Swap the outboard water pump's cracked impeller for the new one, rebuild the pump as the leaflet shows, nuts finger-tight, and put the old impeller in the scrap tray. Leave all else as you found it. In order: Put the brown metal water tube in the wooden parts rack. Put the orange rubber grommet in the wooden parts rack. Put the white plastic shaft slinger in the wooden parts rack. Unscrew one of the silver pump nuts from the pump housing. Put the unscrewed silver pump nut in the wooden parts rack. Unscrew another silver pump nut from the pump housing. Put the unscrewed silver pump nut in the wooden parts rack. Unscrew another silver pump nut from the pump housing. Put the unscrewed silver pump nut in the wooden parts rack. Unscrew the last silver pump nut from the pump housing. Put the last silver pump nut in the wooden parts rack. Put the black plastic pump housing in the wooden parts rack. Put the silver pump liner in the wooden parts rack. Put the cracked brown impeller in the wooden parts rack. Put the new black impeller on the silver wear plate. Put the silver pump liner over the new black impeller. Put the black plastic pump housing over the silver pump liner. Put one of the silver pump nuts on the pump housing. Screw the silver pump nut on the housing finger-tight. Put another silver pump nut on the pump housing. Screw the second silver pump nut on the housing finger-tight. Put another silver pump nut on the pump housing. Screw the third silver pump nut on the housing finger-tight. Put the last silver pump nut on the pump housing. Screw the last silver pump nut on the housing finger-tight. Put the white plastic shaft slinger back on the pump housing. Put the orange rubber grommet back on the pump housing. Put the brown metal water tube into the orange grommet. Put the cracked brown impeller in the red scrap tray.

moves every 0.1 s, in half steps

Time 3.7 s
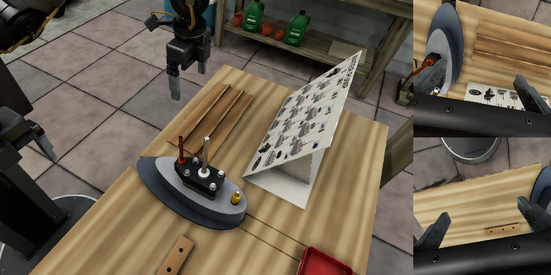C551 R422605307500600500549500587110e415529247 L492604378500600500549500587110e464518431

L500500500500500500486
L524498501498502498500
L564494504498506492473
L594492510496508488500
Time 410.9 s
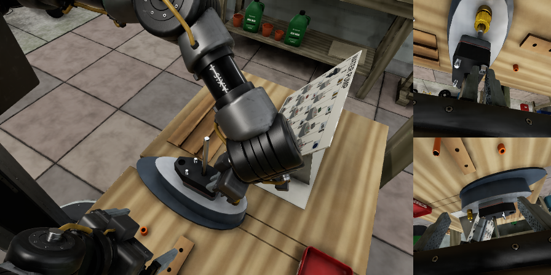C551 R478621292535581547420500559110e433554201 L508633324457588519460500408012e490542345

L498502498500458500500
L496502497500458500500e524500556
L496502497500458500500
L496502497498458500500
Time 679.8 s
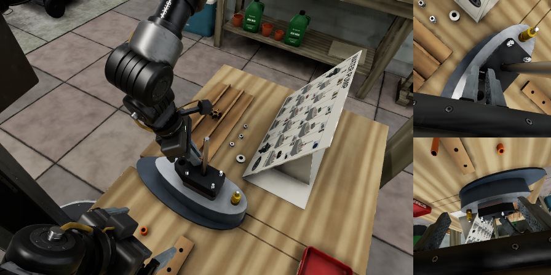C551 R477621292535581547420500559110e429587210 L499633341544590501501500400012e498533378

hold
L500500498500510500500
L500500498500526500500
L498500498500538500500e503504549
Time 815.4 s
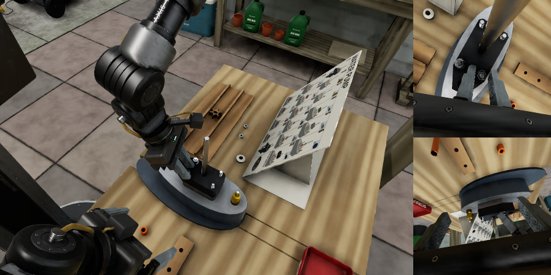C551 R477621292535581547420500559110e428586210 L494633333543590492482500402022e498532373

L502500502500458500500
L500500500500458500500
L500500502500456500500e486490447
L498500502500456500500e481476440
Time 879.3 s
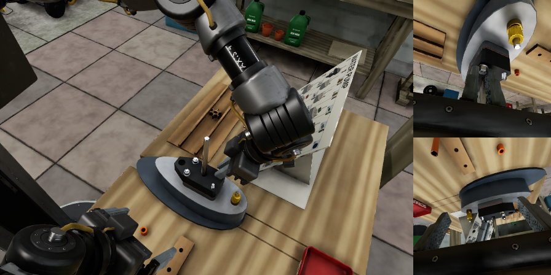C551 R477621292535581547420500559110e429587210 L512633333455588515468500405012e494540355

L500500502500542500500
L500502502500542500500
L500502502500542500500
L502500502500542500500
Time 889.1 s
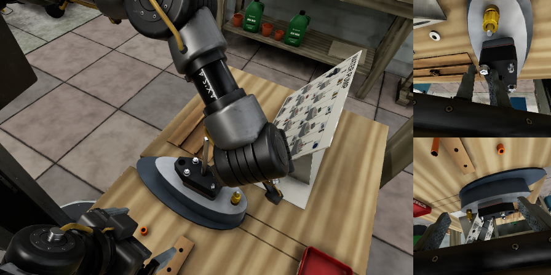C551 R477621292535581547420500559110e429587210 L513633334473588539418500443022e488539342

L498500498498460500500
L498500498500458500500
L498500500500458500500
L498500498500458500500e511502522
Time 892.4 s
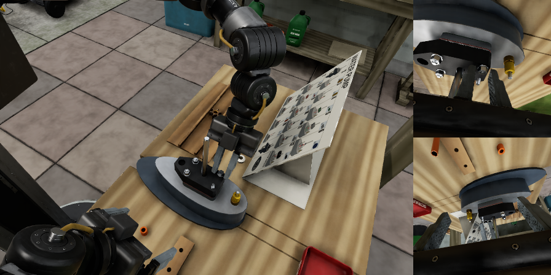C551 R477621292535581547420500559110e429587210 L513633332477588459587500451022e497556410

L500500500
hold
hold
hold
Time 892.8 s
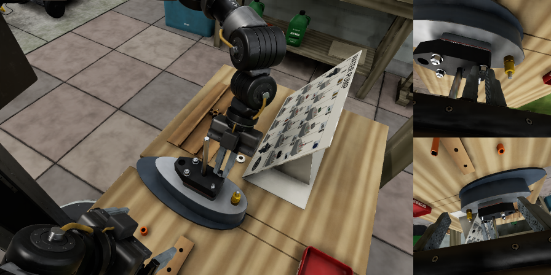C551 R477621292535581547420500559110e429587210 L513633332477588459587500451012e497556410

L498500500500510500500
L498500500500524500500
L498500500500536500500
L498500500500542500500
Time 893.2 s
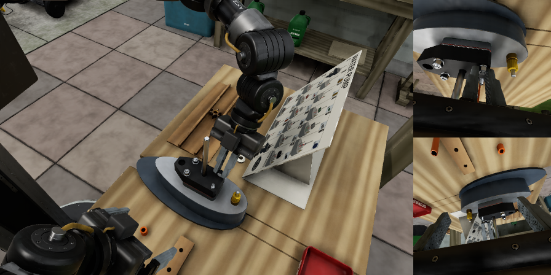C551 R477621292535581547420500559110e429587210 L513633332469588464577500436012e498554406

L498500500500542500500
L498500500500542498500
L498500500500542498500
L496500499500542500500
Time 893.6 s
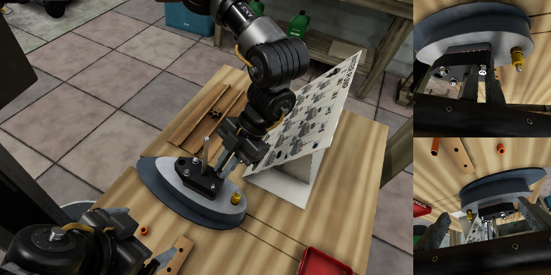C551 R477621292535581547420500559110e429587210 L513633332460588474554500416012e500550394

L496500499500542500500e504472434
L498500502500542500500
L498500502500542498500
L498500502500542498500
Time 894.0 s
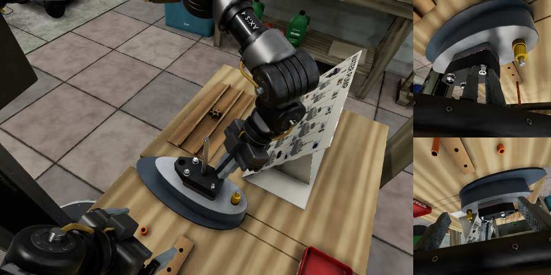C551 R477621292535581547420500559110e429587210 L513633332455588487527500404012e500545381

L498500502500544500500
L498502502500542500500
L497502504500542500500
L497500504500542498500
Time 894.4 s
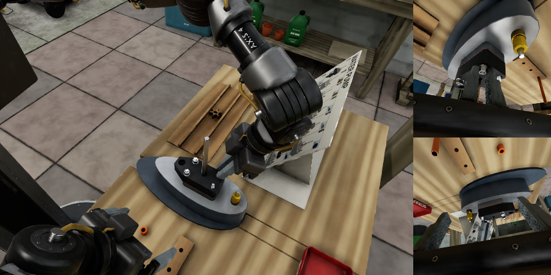C551 R477621292535581547420500559110e429587210 L513633333453588501498499400012e498543367

L499502504500544498500
L499502504502542500500
L500502502502542500500
L500502502500542500500
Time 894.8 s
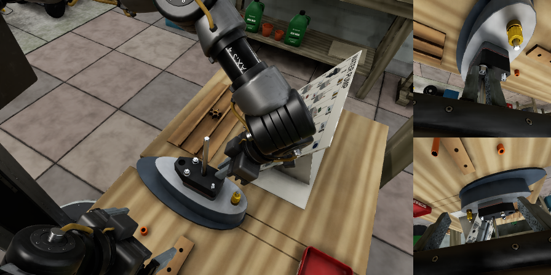C551 R477621292535581547420500559110e429587210 L513633333455588515468500405012e494541355

L500502502500542500500
L499502504500542500500
L501502504500542500500
L501502504500542500500
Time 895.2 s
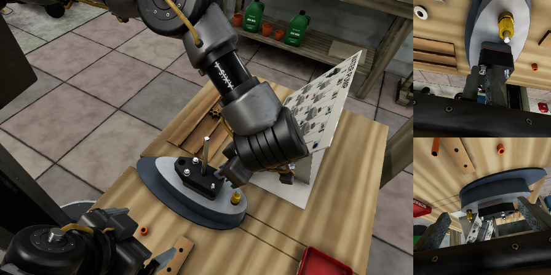C551 R477621292535581547420500559110e429587210 L513633333461588528441500419012e491541347

L501500504500542498500
L499502504500542498500
L501500506500542500500
L501500504500542500500
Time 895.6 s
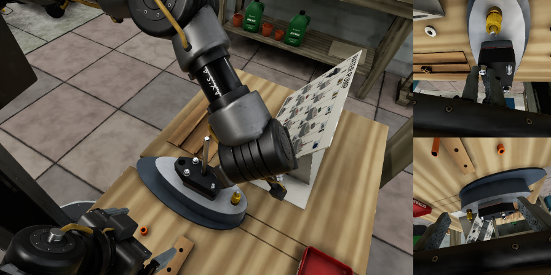C551 R477621292535581547420500559110e429587210 L513633333472588537420500440012e489539343

L501500504500532500500
L501500504500516500500
hold
hold
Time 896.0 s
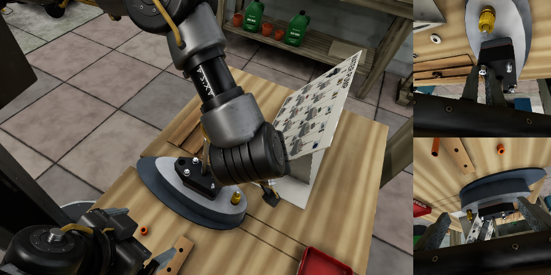C551 R477621292535581547420500559110e429587210 L513633333476588540414500449012e488537342

L501500504502500500515
L501500504502500500510
hold
hold
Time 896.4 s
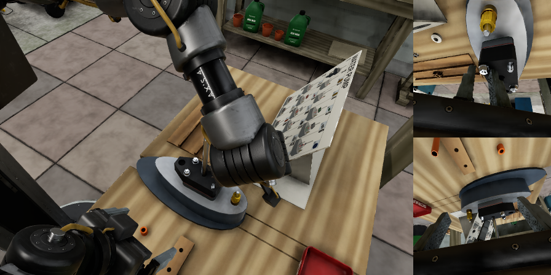C551 R477621292535581547420500559110e429587210 L513633334476588541414500450022e488538342

hold
L498500500
L498500498500490500500
L498500498500474500500
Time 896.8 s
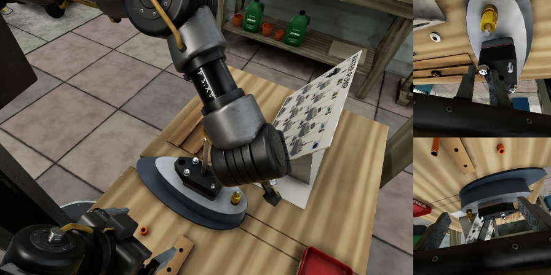C551 R477621292535581547420500559110e429587210 L513633334474588540416500446022e488538342

L498500500500462500500
L498500500498458500500
L498500500498458500500
L496500497500458500500
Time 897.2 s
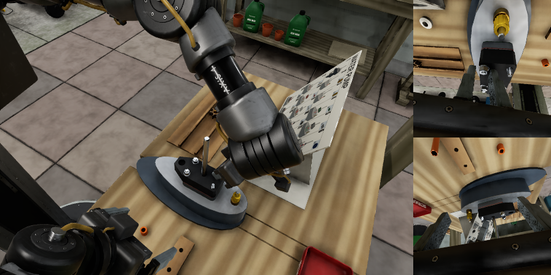C551 R477621292535581547420500559110e429587210 L513633334464588530435500424022e490541345

L498500498500458500500e509504522
L499500496500458500500e512498528
L500500498500458500500
L498502500500458500500
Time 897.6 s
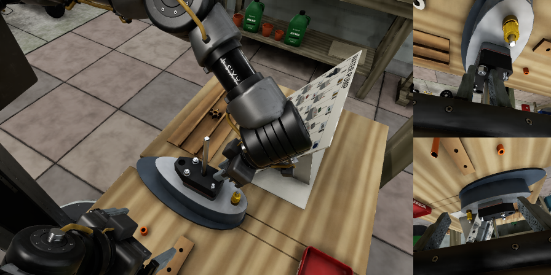C551 R477621292535581547420500559110e429587210 L512633333457588519460500408022e493543350

L502498500500458500500
L498500500500458502500e517498547
L498500498500458500500
L498498498500458500500
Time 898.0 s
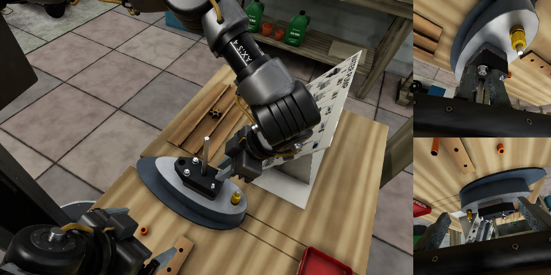C551 R477621292535581547420500559110e429587210 L512633333453588506489501401022e496543360

L500500498498458500500
L502498498498458500500
L502498498500458500500e512500567
L500498500500458500500
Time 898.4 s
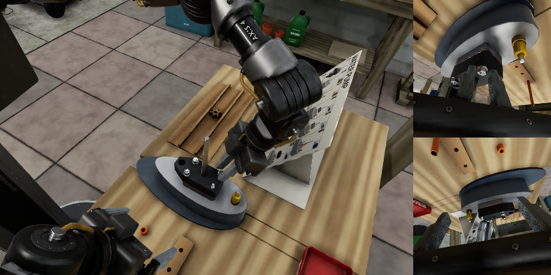C551 R477621292535581547420500559110e429587210 L513633332454588492519501402022e499544373

L498498500500458500500
L498498498498456500500
L500502498498458500500
L500500498500458500500
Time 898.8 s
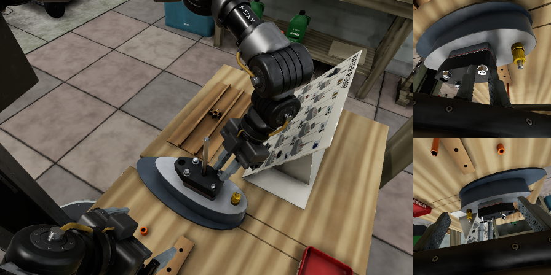C551 R477621292535581547420500559110e429587210 L513633332459588478547500412022e500547388

L500498498500458502500
L500498498500458500500
L500500500500458500500
L500498500500458500500
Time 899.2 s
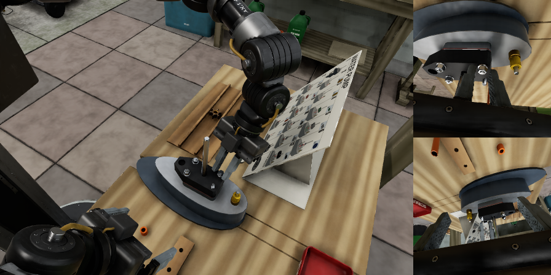C551 R477621292535581547420500559110e429587210 L513633332467589467571500430022e499551400

L500498500498458500500
L500498500498458500500
L500500500500466500500
L500500500500482500500
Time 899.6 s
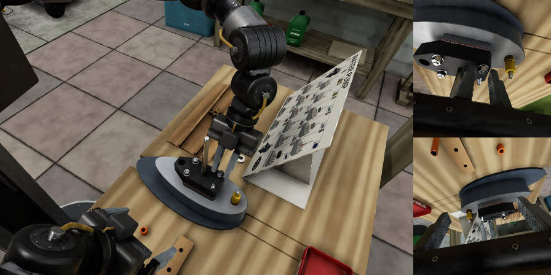C551 R477621292535581547420500559110e429587210 L513632332477589460587500450022e497555410

hold
hold
hold
L500500500500500500478
hold
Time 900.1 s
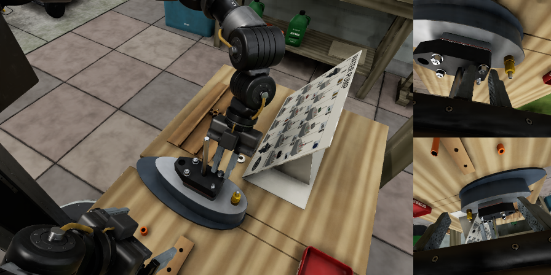C551 R477621292535581547420500559110e429587210 L513633332477588459587500451022e497556411

hold
hold
hold
hold
L500500500500504500500
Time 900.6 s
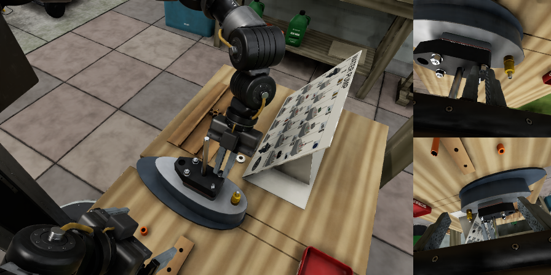C551 R477621292535581547420500559110e429587210 L513633332477588459587500451012e497556411

L500500500500518500500
L498500500500532500500
L498500500500540500500
L498500500500542500500
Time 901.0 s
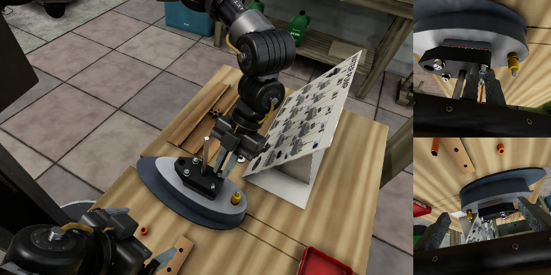C551 R477621292535581547420500559110e429587210 L513633332468588465574500433012e498553405

L498500500500542500500
L498500500500542500500
L498500500500542500500
L498500500500542500500
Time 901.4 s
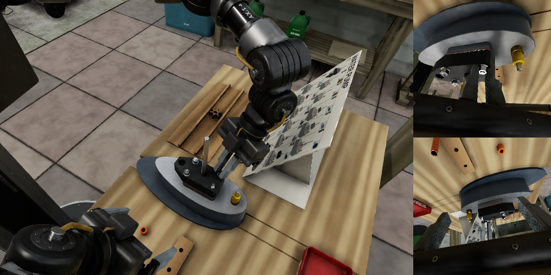C551 R477621292535581547420500559110e429587210 L513633332459588476551500414012e500550393

L498500502500542498500e502474436
L498502502500542498500e500466433
L498502502500542498500
L500502502500542500500
